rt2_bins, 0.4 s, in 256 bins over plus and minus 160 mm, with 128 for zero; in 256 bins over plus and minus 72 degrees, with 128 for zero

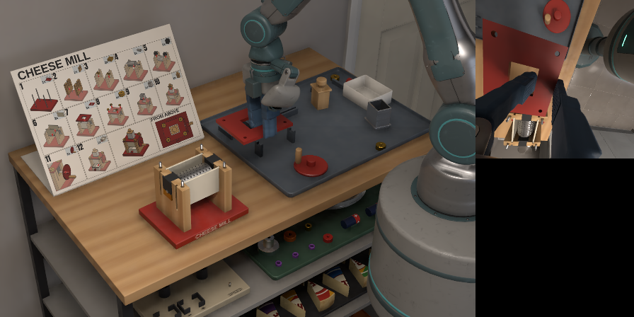R 403 198 180, -11 -1 -99, -99 -1 11, 32. Base. Camera -759 1073 1165, 67 -46 -59, -56 -83 1

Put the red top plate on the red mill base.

0 122 169 129 128 128 132 192 128 128 128
